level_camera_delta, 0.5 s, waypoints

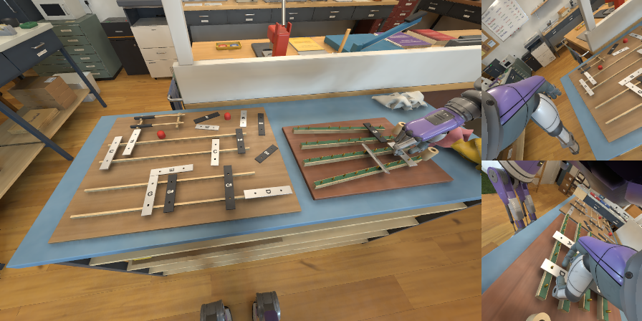R 491 373 317, 0 100 -3, -99 -1 -15, 13, tips 17 27 107, 18 66 108, 7 45 63, -10 42 56. L -475 148 115, 0 100 0, 14 0 -99, 96, tips 15 12 123, 21 -106 124, 4 -106 125, -13 -107 122. Base. Head -8 52. Camera 410, 0 79 62, 100 0 0

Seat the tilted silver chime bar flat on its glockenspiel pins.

R473469502501500500503t500499500i500503500m500499510r500498510 L500500500 B500500500
